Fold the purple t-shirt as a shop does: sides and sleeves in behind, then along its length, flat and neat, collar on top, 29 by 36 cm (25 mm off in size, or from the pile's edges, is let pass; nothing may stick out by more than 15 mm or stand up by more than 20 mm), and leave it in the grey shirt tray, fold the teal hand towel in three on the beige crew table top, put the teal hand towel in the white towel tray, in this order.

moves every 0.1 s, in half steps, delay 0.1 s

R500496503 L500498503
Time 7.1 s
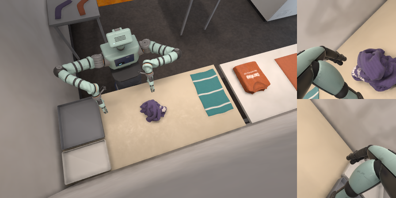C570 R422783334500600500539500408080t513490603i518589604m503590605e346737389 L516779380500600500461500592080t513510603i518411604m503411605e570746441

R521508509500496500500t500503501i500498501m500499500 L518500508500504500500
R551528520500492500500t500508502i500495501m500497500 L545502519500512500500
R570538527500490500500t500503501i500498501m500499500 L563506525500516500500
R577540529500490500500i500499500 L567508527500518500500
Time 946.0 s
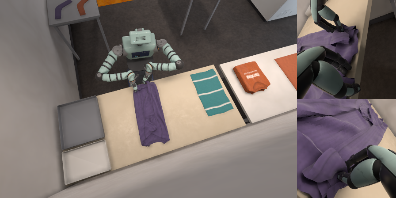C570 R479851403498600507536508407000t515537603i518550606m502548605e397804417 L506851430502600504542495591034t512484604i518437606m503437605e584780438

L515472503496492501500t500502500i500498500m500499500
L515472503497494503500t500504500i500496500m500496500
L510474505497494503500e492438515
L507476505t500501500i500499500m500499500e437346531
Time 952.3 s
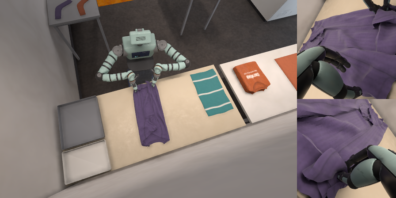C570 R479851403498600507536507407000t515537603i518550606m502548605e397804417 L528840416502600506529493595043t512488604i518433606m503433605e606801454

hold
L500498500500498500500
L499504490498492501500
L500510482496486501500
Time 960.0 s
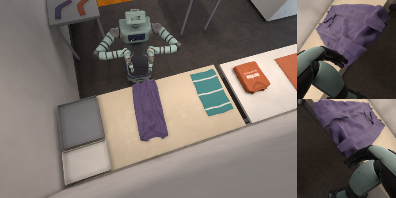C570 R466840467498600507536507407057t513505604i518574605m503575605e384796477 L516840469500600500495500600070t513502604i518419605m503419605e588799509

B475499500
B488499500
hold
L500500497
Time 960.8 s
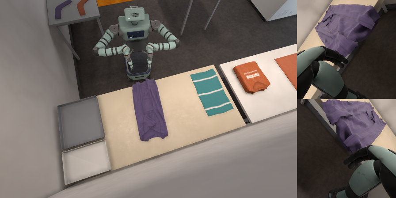C570 R465840471498600507536507407057t513505604i518574605m503575605e383796483 L515840474500600500495500600070t513502604i518419605m503419605e586799515

hold
R501504492489500496500t500499500i500501500m500501500 L502504496489500499500
R503510485481500493500t500498500i500503500m500502500 L502508493480498498500t500501500i500499500m500499500
R503512485477500491500 L499510493477498498500
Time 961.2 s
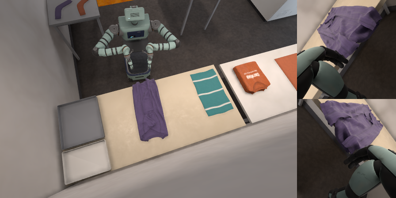C570 R465842468500600500536500407058t513504604i518575605m503575605e382799484 L515841472501600493494507600070t513502604i518419605m503419605e587801516

R501512483477502491500t500498500 L501510492476498497500
R503514482477502491500t500498500i500501500m500502500 L501510492476498497500
R503514482475500492500t500497500i500502500 L501512492477498498500t500501500m501499500
R503514482475500492500m500502500 L501514492477498498500
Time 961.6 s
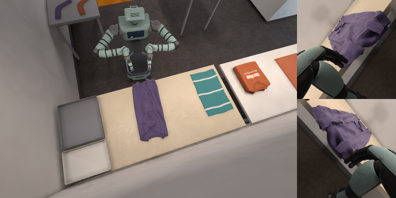C570 R466845463507598479535478409064t513501604i518578605m503578605e380806485 L515845469503596473493527596073t512504604i518418605m503418605e586808516

R503514482477500491500t500498500i500502500m500502500 L501510492475498498500i500499500m500499500
R501514483477502491500t500498500 L502510493476498497500
R501514483475502492500t500498500i500502500m500502500 L502512493477498498500m500499500
R503516482475500492500 L502514490477498498500
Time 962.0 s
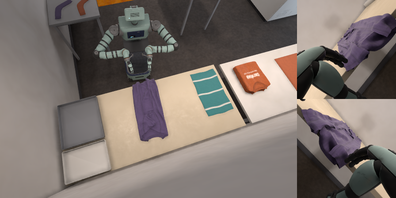C570 R467849458513592462532460414069t513498604i518580605m503580605e379814488 L516848466505590456492544589074t512504604i518417605m503417605e586815518

R504516480477500491500t500498500i500502500m500502500 L501512489476498497500t500501500
R503514482477500491500m500502500 L501512492476498497500
R502514480475500490500t500498500i500502500m500502500 L501512492476498500500i500499500m500499500e494518502
R503516482475502490500m500502500 L502512490476498500500
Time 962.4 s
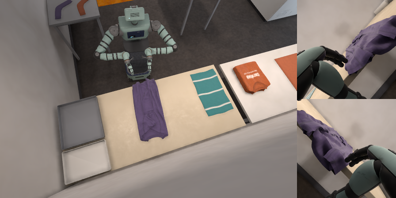C570 R467852453519584448529445422072t513497604i518582605m503582605e378821491 L516850463508582443492558581075t512505604i518417605m504417605e585820519

R503514482475502492500t500498500i500502500m500502500e504522507 L502512490476498497500
R502514480475500492500m500502500e505518506 L502514490476498497500
R502516480477500491500t500498500i500502500m500502500e505524506 L502514490477498498500t500501500i500499500m500499500
R503516482477500491500e508526506 L502512490477498498500
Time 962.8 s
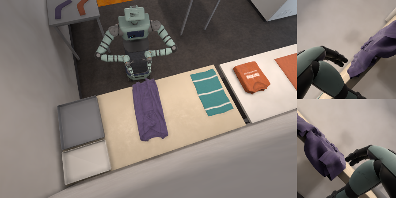C570 R468856448523571434524430433077t513494604i518584605m503584605e379826493 L517853460510570429492571570076t512505604i518416605m504416605e583825519

R503514482477500491500t500498500i500502500m500502500e511524507 L501512489477498498500
R502514480477502491500e514526507 L499512490475498498500
R502516480475502492500t500498500i499502500m500502500e517526504 L501512492476498497500t500501500m500499500
R504516480475500492500m500502500 L502512490477498498500
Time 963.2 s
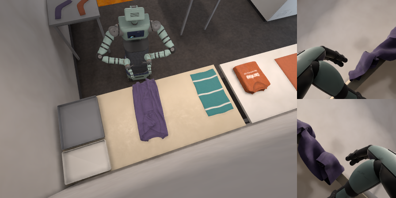C570 R469860442527554421518416449080t512492604i518587605m503586605e381832494 L517856456513554417492584553079t512507604i518415605m504415605e580830520

R503514482478500493500 L502512490479498500500
R502508490488500495500 L500508494486500499500
hold
L500496503500500500500
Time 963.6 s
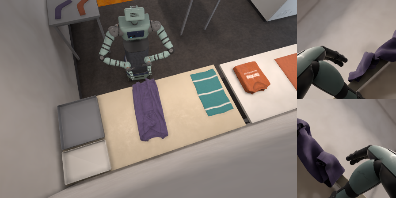C570 R470862440529547417516412455080t513491604i517587605m503587605e384835495 L517858455514547413493588546079t512507604i518415605m504415605e578833520

hold
L500496500
L502494490503498500500
L506492479506498500500
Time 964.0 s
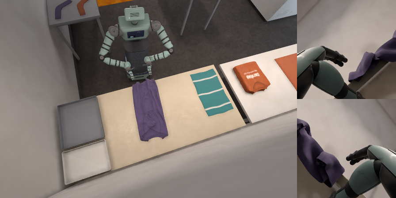C570 R470862440529547417516412455080t513491604i517587605m503587605e384835495 L518858453515548414492588548079t512507604i518415605m504415605e578832520

L506492476507498502500
L506492476507498502500e498482486
L508494475506498500500e497480484
L508494475506498500500e497484487
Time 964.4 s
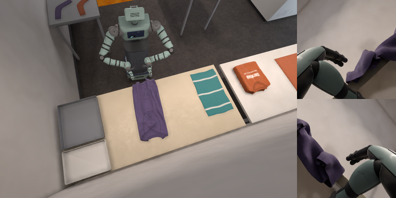C570 R470862440529547417516412455080t513491604i517587605m503587605e384836495 L519857448515552416491585551079t512507604i518415605m504415605e578829517

L506494476507498502500e497486490
L508496475507498502500e495486488
L508496472e492486488
L508498469e492488488
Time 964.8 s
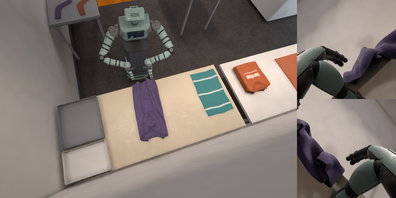C570 R470862440529547417516412455080t513491604i517587605m503587605e383836495 L521857442516556419489583555079t512507604i518415605m504415605e577826515

L510500468e490488488
L510504468e490490488
L508504469e488492489
L508504472e488494489
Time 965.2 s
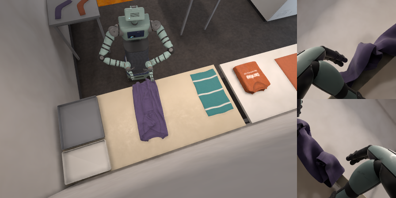C570 R470862440529547417516412455080t513491604i517587605m503587605e384835495 L523859433516556419489583555079t512507604i518415605m504415605e575823513

L506504479
L504506486
L503506492
L502510496
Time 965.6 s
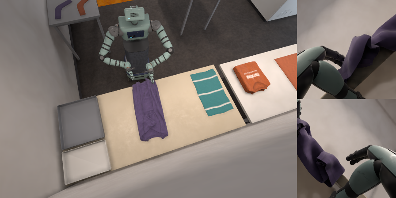C570 R470862440529547417516412455080t513491604i517587605m503587605e384835495 L524861430516556419489583555079t512507604i518415605m504415605e574823512

L500512500
L500512500
L501510502
L500506503
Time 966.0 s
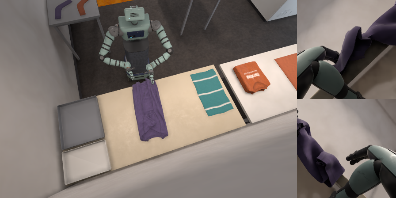C570 R470862440529547417516412455080t513491604i517587605m503587605e384835495 L524864429516556419489583555079t512507604i518415605m504415605e573825512

L500502503
L500498506
L499498511
L497498515
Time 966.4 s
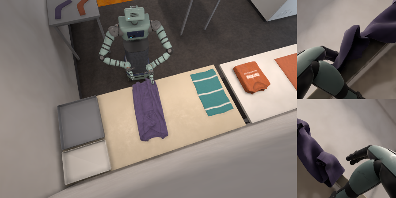C570 R470862440529547417516412455080t513491604i517587605m503587605e384835495 L524864430516556419489583555080t512507604i518414605m504414605e573826512

L496496517
L496496517m500501500e500500500
L496498520
L494498521
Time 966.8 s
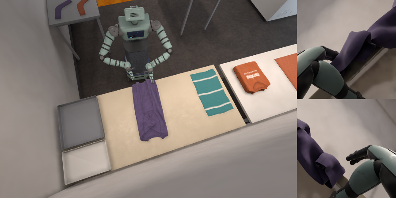C570 R470862440529547417516412455080t513491604i517587605m503587605e384835495 L523864434516556419489583555080t512507604i518414605m504414605e574827513

L496498520
L496496520
L496496517i500502501
L496496514
